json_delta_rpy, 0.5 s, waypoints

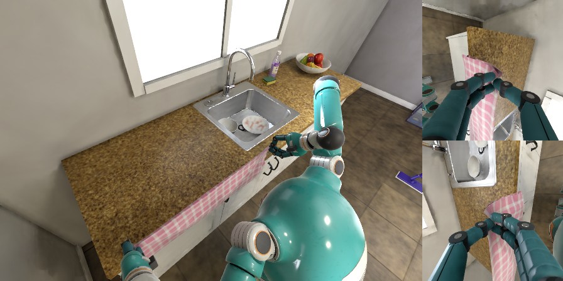R 267 -76 1132, 63 1 -78, -78 0 -63, 0, tips 0 -6 146, 12 4 146, -12 4 147. L 265 524 1134, 63 -1 -77, 77 -1 63, 0, tips 0 9 145, 12 -3 146, -12 -2 146. Camera 60 464 1722, 49 -45 -74, -64 -77 5

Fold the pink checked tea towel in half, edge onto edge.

{"right": {"position": {"x": 6.4, "y": 0.0, "z": -57.7}, "rotation": {"roll": -0.2, "pitch": 11.7, "yaw": 0.0}, "thumb": {"thumb_x": 0.0, "thumb_y": 29.6, "thumb_z": -19.1}, "index": {"index_x": 0.0, "index_y": -22.5, "index_z": -12.3}, "middle": {"middle_x": 0.0, "middle_y": -24.3, "middle_z": -13.5}}, "left": {"position": {"x": 6.6, "y": 0.4, "z": -57.9}, "rotation": {"roll": 0.2, "pitch": 11.9, "yaw": 0.0}, "thumb": {"thumb_x": 0.0, "thumb_y": -27.5, "thumb_z": -16.8}, "index": {"index_x": 0.0, "index_y": 20.5, "index_z": -11.9}, "middle": {"middle_x": 0.0, "middle_y": 22.0, "middle_z": -13.0}}}
